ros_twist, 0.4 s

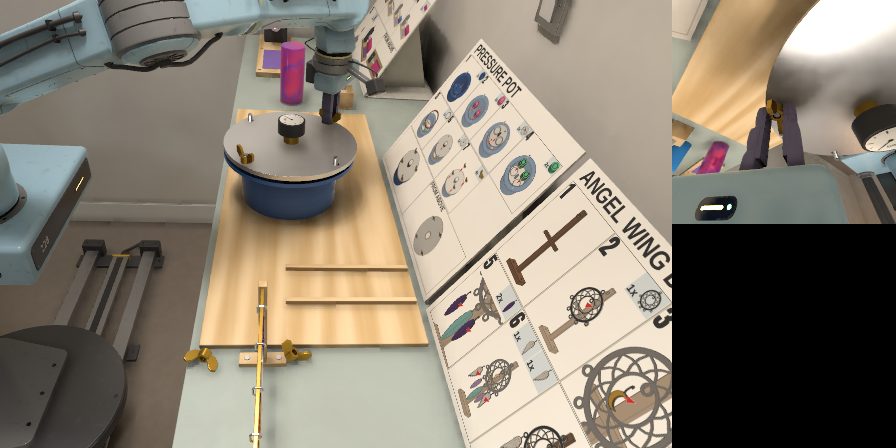R 653 121 137, 0 0 -100, -49 -87 0, 14. Base. Camera 565 -737 549, 11 79 -60, 99 -8 8

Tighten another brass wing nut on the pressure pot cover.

twist: {linear: {x: -0.004, y: 0.005, z: 0.001}, angular: {x: 0.01, y: -0.01, z: -0.73}}
gripper: {position: 0.001}
cmd_vel: {linear: {x: 0.000, y: 0.000}, angular: {z: 0.000}}
